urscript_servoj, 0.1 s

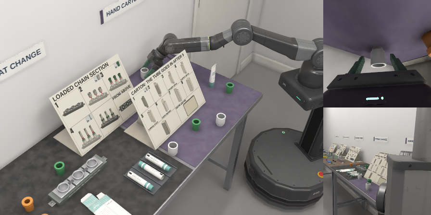R joints 24 82 15 10 47 -18, 870 -397 38, 59 -12 -80, 19 98 0, 76. Torso joints 501. Base. Camera 1454 1192 1307, -29 -68 -67, -92 38 2
servoj([0.4168, 1.4340, 0.2635, 0.1827, 0.8192, -0.3090])
rq_move(79)
set_torso([0.501])
set_base([0.000, 0.000, 0.0000])

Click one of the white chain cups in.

servoj([0.4173, 1.4320, 0.2657, 0.1835, 0.8206, -0.3096])
rq_move(172)
set_base([0.000, 0.000, 0.0001])
